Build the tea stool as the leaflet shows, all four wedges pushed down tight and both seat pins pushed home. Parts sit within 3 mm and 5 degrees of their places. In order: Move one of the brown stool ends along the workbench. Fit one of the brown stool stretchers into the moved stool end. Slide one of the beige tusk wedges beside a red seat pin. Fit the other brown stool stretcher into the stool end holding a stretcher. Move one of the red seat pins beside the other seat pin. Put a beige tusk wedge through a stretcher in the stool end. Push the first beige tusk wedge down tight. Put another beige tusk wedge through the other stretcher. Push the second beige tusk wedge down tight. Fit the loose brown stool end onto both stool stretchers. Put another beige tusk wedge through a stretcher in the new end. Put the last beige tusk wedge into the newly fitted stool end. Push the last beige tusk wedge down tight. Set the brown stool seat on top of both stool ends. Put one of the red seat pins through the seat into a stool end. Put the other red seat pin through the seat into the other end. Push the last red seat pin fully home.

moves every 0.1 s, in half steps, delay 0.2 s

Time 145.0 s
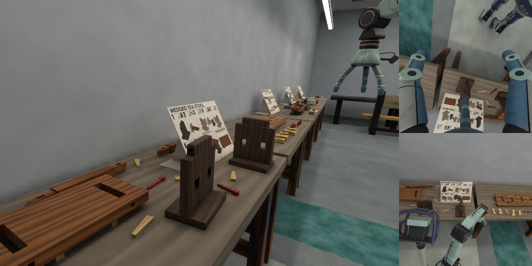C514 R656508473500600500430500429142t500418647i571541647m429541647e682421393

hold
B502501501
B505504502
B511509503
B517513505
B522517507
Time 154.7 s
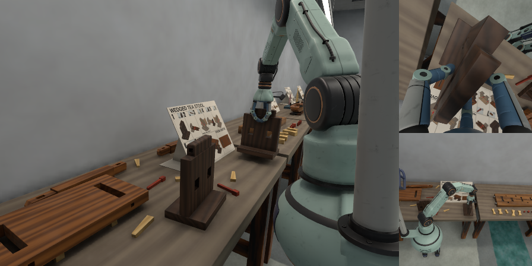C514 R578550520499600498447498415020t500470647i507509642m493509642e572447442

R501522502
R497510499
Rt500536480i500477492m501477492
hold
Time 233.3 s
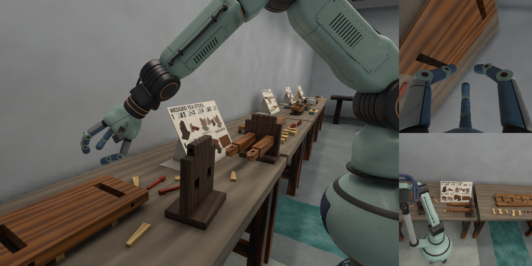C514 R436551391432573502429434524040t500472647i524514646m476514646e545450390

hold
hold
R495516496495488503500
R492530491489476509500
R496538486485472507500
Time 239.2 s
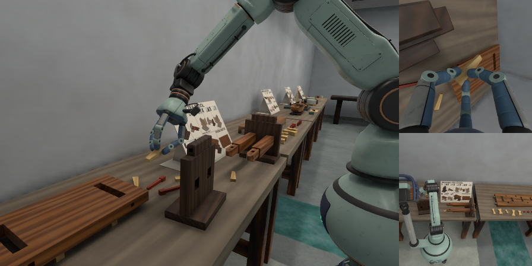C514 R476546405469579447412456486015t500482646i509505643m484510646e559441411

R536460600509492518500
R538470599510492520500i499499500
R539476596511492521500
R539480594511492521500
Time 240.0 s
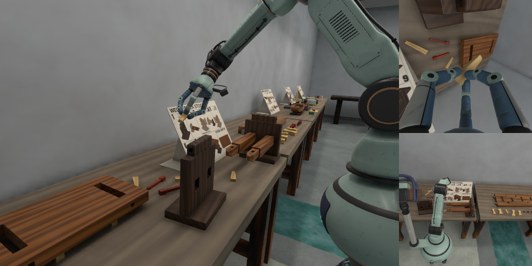C514 R493530448450574455431435468013t500482646i506504642m484510646e575436423

R554482598519494519500i502501501m502495498
R552482599519494519500t500504499i499500500m505495497
R549480602519494519500t500503499i500499500m504495498
R550484599521494517500t500504499i499499500m505495498
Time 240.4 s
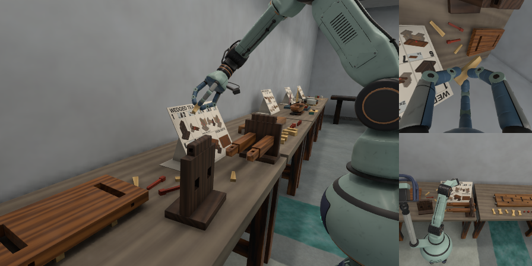C514 R505525469441572462444430455018t500482646i511507644m483509646e581437429

R549488597521496517500i501500500m504496498
R549490602521496515500i499500499m505495497
R550492603521496515500i500501500m503495498
R555496603523498514500
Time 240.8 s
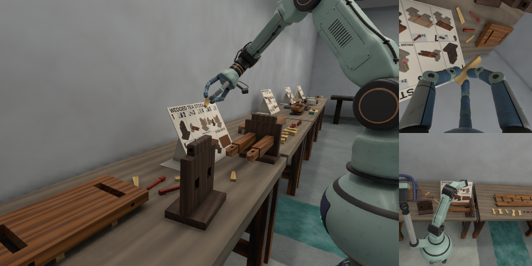C514 R516521492433568470456431442017t500482646i511506644m483510646e586441438

R559498598522498512500t500505498i500499500m504495498
R566498591523498514500i499499499m506494497
R572500585525498513500t500506497i497498499m507494496
R577502581524498511500t500507497i496498499m508493496
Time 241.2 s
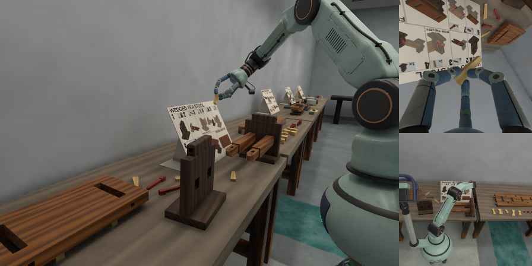C514 R528520514427566479464438430017t500482646i510506644m483510646e593448449

R580504579525498510500t500508496i496498498m509492495
R584506574527498509500m508491495
R587508565527496509500
R588514555527496509500t500505498i501501501m506492496
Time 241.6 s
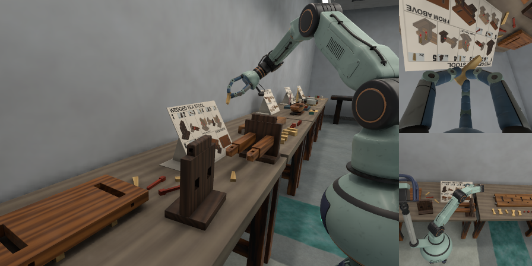C514 R546520532423562490471450418013t500483646i507504642m484510646e602455457

R590524547529498508500t500506497i501500500m507491495
R588542533530498507500t500504499i504502502m503493498
R587562520530498507500t500503499i505503503m501495499
R579578504529500505500
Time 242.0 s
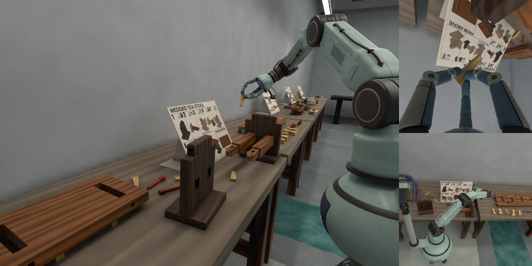C514 R566524544419559501476467409013t500483646i507504642m485510646e612461462

R567586490527500501500
R549580480523500499500
R531570478518500498500
R511554483
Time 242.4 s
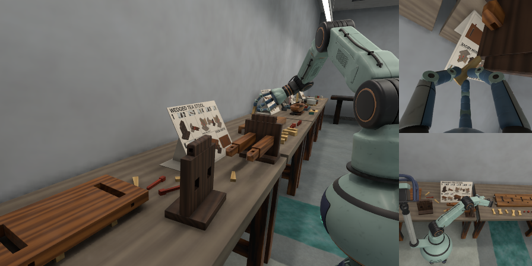C514 R582542544417555512477487404018t500482646i511507645m483510646e620463464

R498534489
R494516494
hold
R500500500
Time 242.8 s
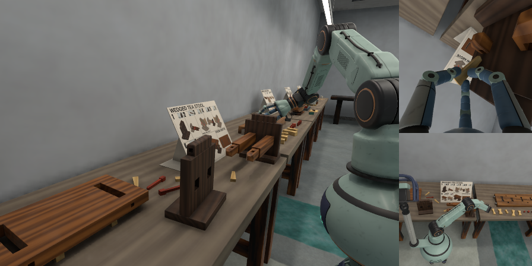C514 R584552541417554515477493403018t500482646i511507645m483510646e620465464

hold
hold
R500502500503498498500
R500506500504496495500
R497510499504496495500
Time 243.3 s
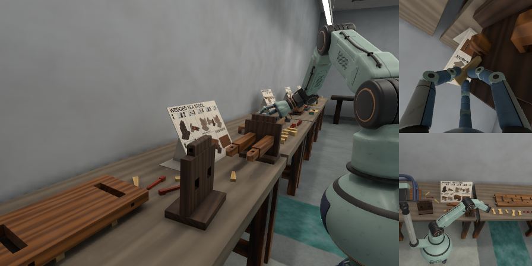C514 R584552541418555515477493403018t500482646i511507645m483510646e620465465

R497512499502496496500
R498512497
R498512497
R498514497
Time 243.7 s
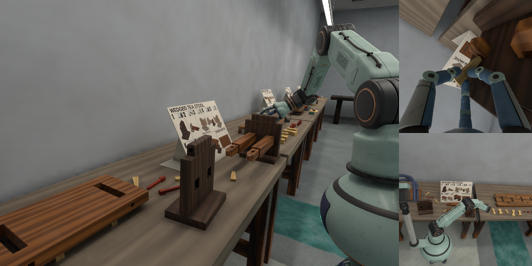C514 R584554541419557514480496402018t500482646i511507645m483510646e620466465

R500512496
R501506497
R500502500
hold
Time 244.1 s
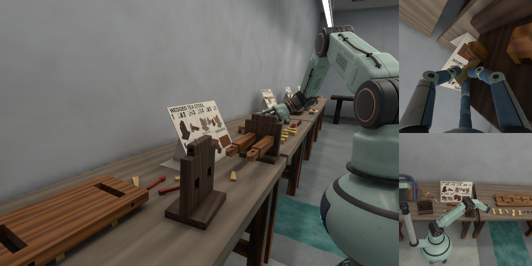C514 R583557540419557514480496402018t500482646i511507645m483510646e620467466

hold
Rt500502499m502497499
Rt500501500m501499500
Rt500499500i501501500m499501500
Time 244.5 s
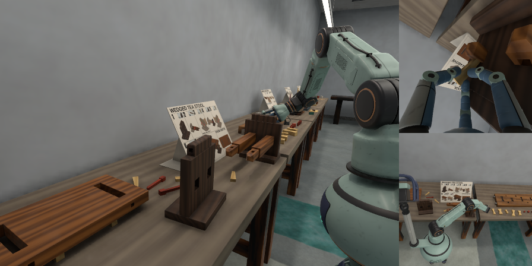C514 R583557540419557514480496402018t500482646i511507645m483510647e620467466

Rt500497500i503502500m497502500
Rt500495500i505503500m495502500
Rt500490500i511506501m491505500
Rt500492500i511506502m494503500
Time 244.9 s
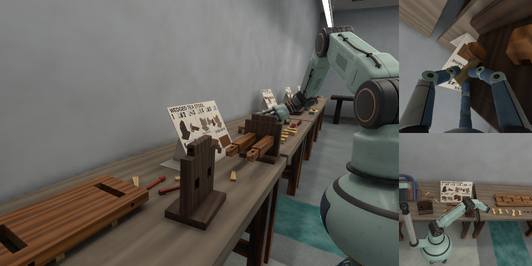C514 R583557540419557514480496402024t500479646i513508645m480511647e620467466

Rm497502500
Ri505503501
hold
hold
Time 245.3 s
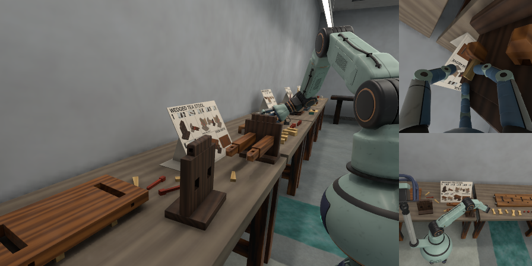C514 R583557540419557514480496402041t500471646i524514647m475514647e620467466

hold
R505486508
R509472518
R509470525499502503500
R502474529499504506500t500494500i505503500m495503500
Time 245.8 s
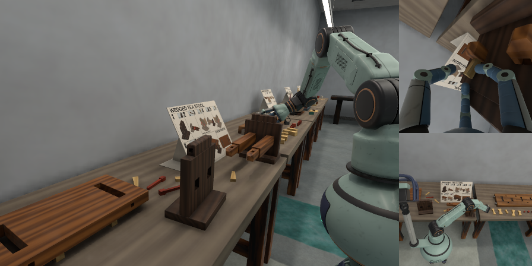C514 R584555541419557514480496402042t500471646i525515647m475514647e620467465

R490480535495506510500t500486500i512507500m488507500
R478484540493508514500t500495500i505503500m495503500
R478490536492508513500t500488500i512507500m489507500
R482494524495506510500t500490500i509505500m491505500
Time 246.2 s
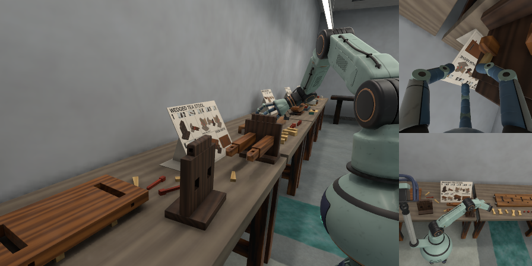C514 R583550548417553515477492403058t500462647i531518647m468518647e621471468

R485502503497504507500
R488508489
R489506483
R490504485
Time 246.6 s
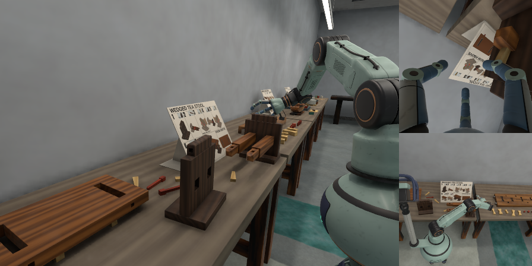C514 R579549552414548517474487404078t500452647i541524647m459523647e620473469

R492506488
R496512491
R500514496
R502510503i501502500
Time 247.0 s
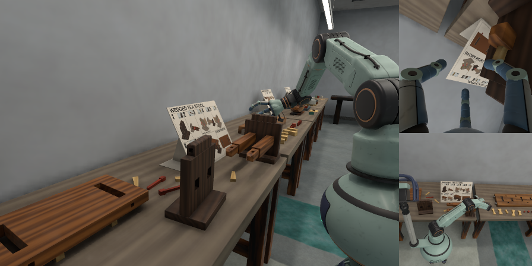C514 R577550549414548517474487404080t500452647i541523647m458524647e619471468

R505500508
R509488511
R508480509
R504476507
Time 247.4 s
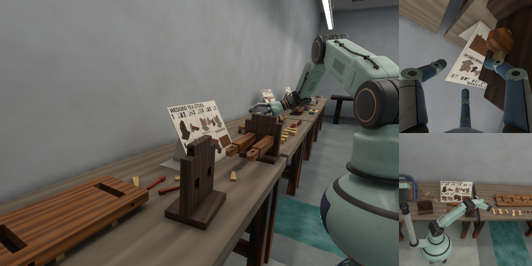C514 R578551550414548517474487404081t500451647i542524647m458524647e619473469

R500484504
hold
hold
hold
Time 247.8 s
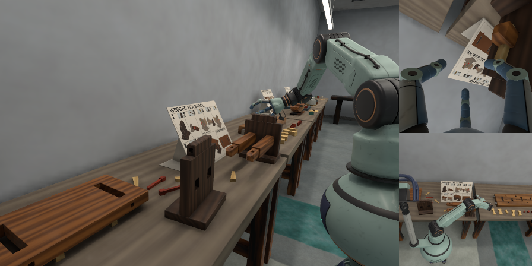C514 R579548551414548517474487404081t500451647i542524647m458524647e619472468

R492500488
R488500477
R486502475
R489502479
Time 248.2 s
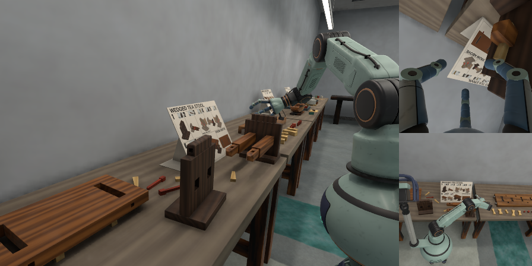C514 R577548549414548517474487404081t500451647i542524647m458524647e618470467

R491508487
R497512495
R499514498
R499514498
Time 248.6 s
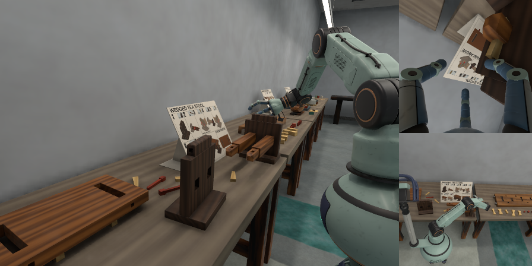C514 R576549546414548517474487404081t500451647i542524647m458524647e617468466

R499514498i501500500
R499516498
R498514501i506500501
R498506501i508501501
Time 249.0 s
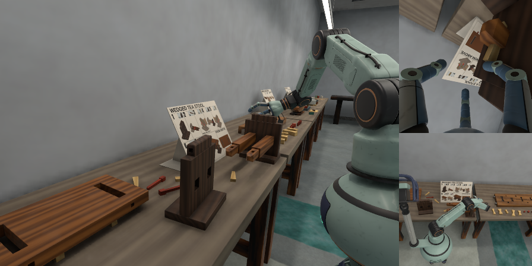C514 R576552545414548517474487404077t500451647i536524646m458524647e617469467

R502490503i510501501
R505478508i510501501
R509474513i508501500
R511478517i500500499
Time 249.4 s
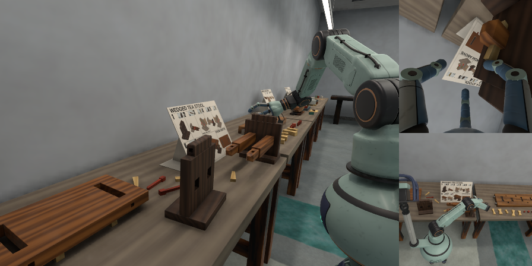C514 R576550546414548517474487404082t500451647i544524647m458524647e618469467

R508488512i497500500
Ri496500500
hold
hold
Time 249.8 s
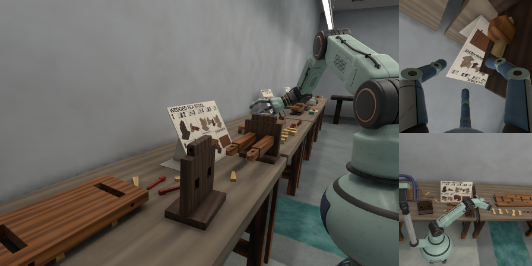C514 R578547548414548517474487404081t500451647i543525647m458524647e619469467

R507474510
R512448511
R509434477500502496500
R501432435497504492500
R490438407495504492500
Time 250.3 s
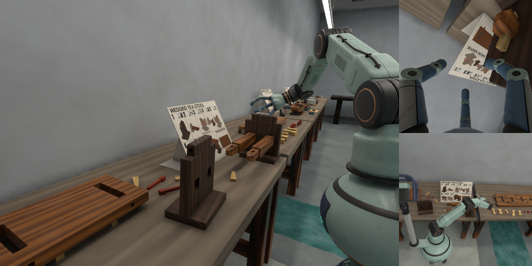C514 R579540549414549517474487404081t500451647i543525647m458524647e619463463

R482454395495504492500
R472470399496502491500
R461482404495502489500
R441498412491502487500
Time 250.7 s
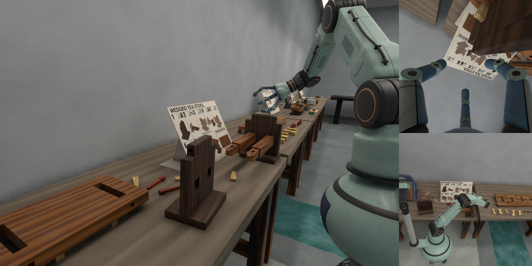C514 R577528529418554519469486406081t500451647i543525647m458524647e613442446

R424510420492502484500
R417522427494502483500
R419532431494502483500
R424536427494502483500
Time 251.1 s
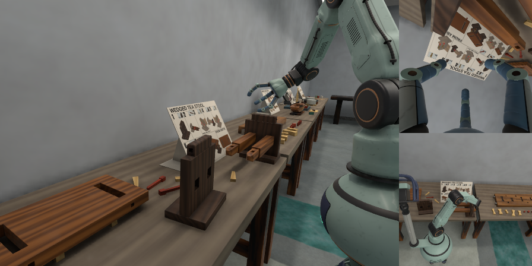C514 R563528510425563519465486408081t500451647i543525647m458524647e604432431

R430534421497502481500
R440532415498504478500
R451530410499504479500
R462532405500502478500
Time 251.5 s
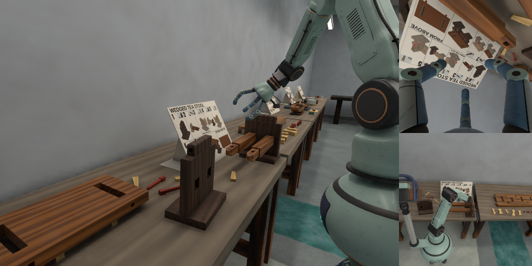C514 R547536494435574518461488409081t500451647i543525647m458524647e596428421

R470538403502502477500
R476546401504502473500
R482556407505502471500t500505500i496497500m504498500
R486566419507500467500
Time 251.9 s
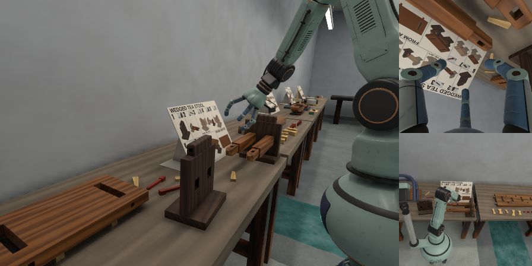C514 R539545473449584521457496410081t500451647i542525647m458524647e593424409

R491572432509498466500t500510500i491495500m509495500
R495562448509498470500t500502499i497498499m503498499
R496546464510498479500t500506499i492496498m508496498
R498536471509496485500t500505500i495497500m504498500
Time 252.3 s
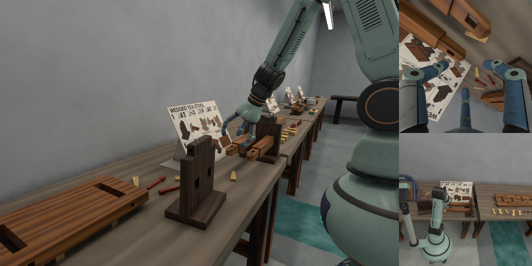C514 R537559456471592526458512410068t500459647i537521647m464521647e584427408

R499534472511496483500t500504500
R499536469516494477500t500500501i500500501m500500501
R499538469521492474500t500504500i495497499m506496499
R500538481523490473500i496498500m505497500
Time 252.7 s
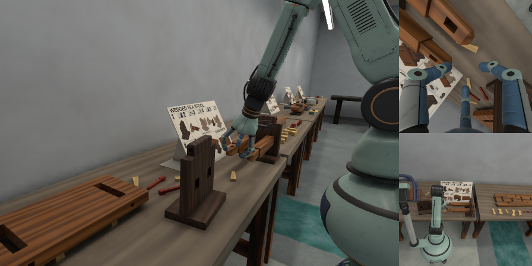C514 R537567450484593534463526411057t500463646i532518647m468518647e575431408

R501540497523490473500t500505500i496498500
R500548519520492473500t500504500i497498500m504498500
R497552533517492475500t500504500i496498500
R499544532513496480500t500501500i499499500m501499500
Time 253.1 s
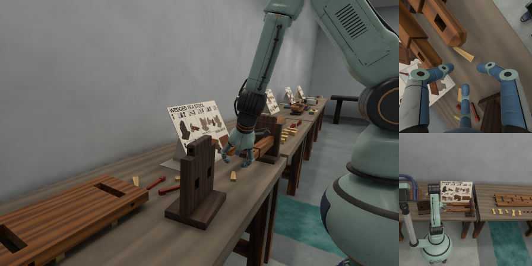C514 R537576447499587549477547415048t500467646i528516646m473516647e560440409

R499530520508498487500t500504499i495497498m505497498
R499514510t500500501i499500500m501500500
Rt500503499i496498499m504498499
Rt500500501i501501501m499501501
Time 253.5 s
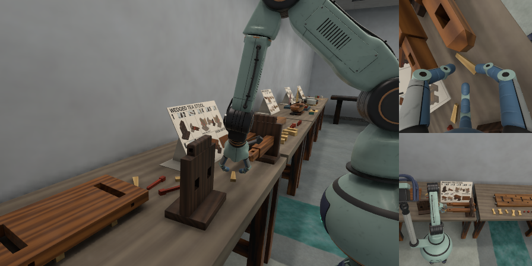C514 R537585453510582556486557419040t500471646i524514646m476514646e551449412

Rt500502499i498499500m502499500
R500506500t500500501i501501501m498501501
R502520503502500499500
R502534506
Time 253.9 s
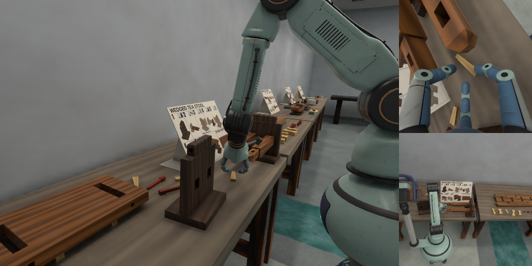C514 R537585454509582556486557419038t500472646i523514646m477513646e551449412

R501538509i501500500
R501534509
R500526507
R500518507
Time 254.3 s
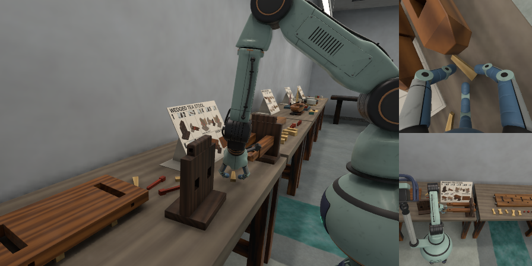C514 R538593455510582557486557419040t500472647i524514646m476514647e546456415

hold
hold
Ri500501501
Rt500509500i494497501m507497501
Rt500513500i491495501m510495501
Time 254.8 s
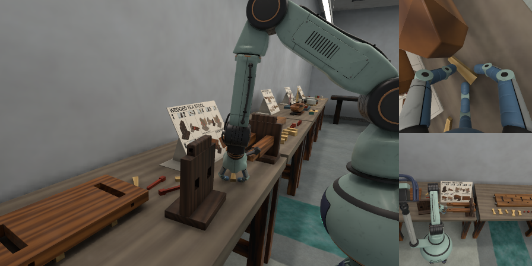C514 R537595456510582557486557419039t500472647i524513646m476513646e545458416

Ri490495500m510495500
R500502500t500505498i494497498m506498498
Rt500506496i491495495m509496495
Rt500501500i496499499m504499499
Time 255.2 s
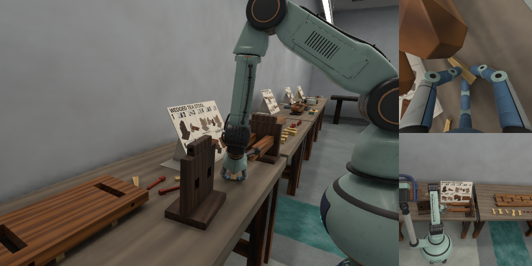C514 R538595456510582557486557419020t500484647i517509647m483509647e545458416

Ri495500500
Rt500498502m504500500
Ri494500500m505500500
Ri493499499m506499499
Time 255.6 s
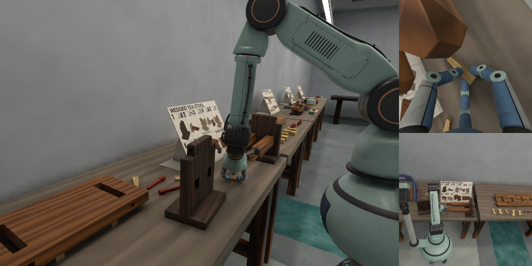C514 R537595456510582557486557419018t500485647i517508647m483508647e545458416

Rm507499498
Ri493499498m508499498
R500496500i492499497m508499497
R501484502m509499497
R499470503i491499496
R499456503m510499496
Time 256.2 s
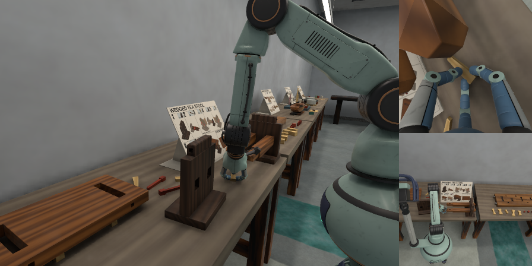C514 R538594456510582557487557419018t500485647i516508648m484508648e546457416

R500450500i490500496
R499460498m511499495
R499476498i489499495
R500490500m512500495
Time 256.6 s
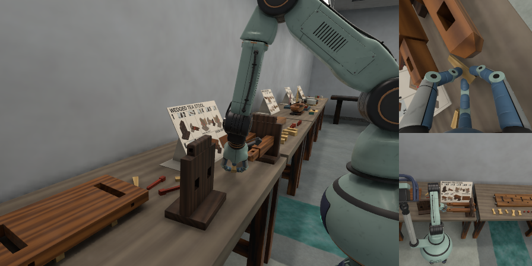C514 R537584456509582557486557419018t500485647i516508648m484508648e552449413

hold
R500500500i488499495m513500495
Rm513499495
R495494496499500503500i487499495m513499494
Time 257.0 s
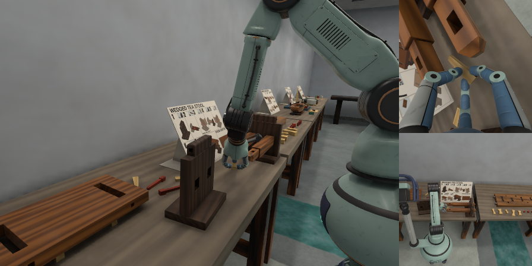C514 R538583456510582557486557419018t500485647i516508647m484508647e553447413

R483474480500502512500
R470454465501504523500i486498494m514498494
R457438449500504533500
R450428442497506540500i485498494m515498494
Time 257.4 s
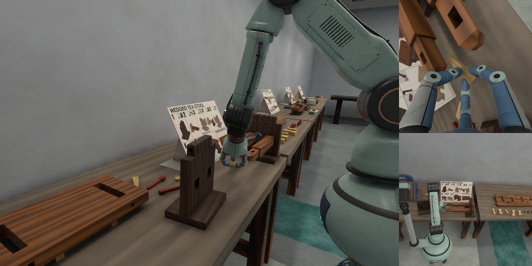C514 R535579454505582557482557420018t500485647i516508647m485508647e555445411

R455426441495508544500
R462430453491510544500i484498493
R468442480484516541500m516498493
R474454512476522537500i483498493
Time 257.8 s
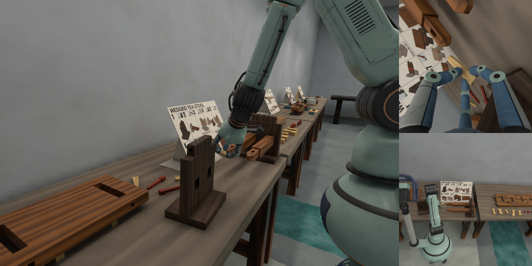C514 R523561440480581555459544420018t500485647i516508647m485508647e570431399

R483468554471526533500
R495476584471526528500m517497493
R510474601473526525500i482497492
R522468605475524521500m518497493
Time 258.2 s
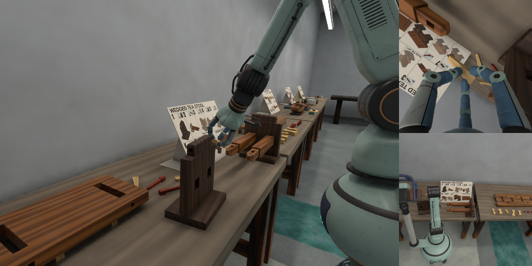C514 R519553450468584543436514424017t500485647i516508647m485508647e580427402

R530464597479520519500i481497492
R537460590483516518500
R545456588486514519500m519497492
R553452585488512518500i480497491
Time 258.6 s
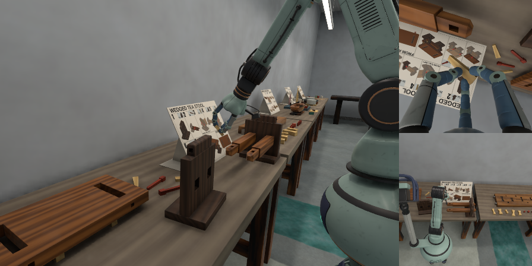C514 R525545472460585534425491435017t500485647i515508647m485508648e587426408

R561448580488512515500m520497491
R567450571492512513500
R571450561490512511500i479497491
R575452554489512509500i479497490m520496490
